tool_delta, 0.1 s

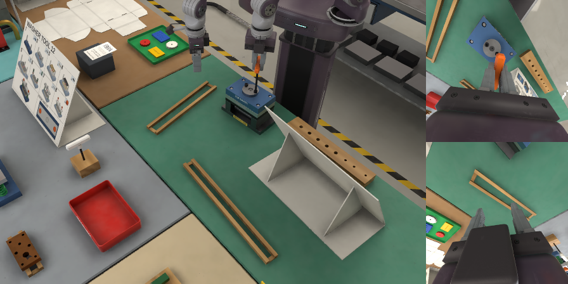R -57 942 1248, 0 100 0, 10 0 -99, 60. L 154 875 1146, 0 100 0, 98 0 -19, 15. Base. Camera 1974, 0 74 67, 100 0 0

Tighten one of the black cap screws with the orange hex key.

R500500500500500500500 L499500501500500552485 B500500500
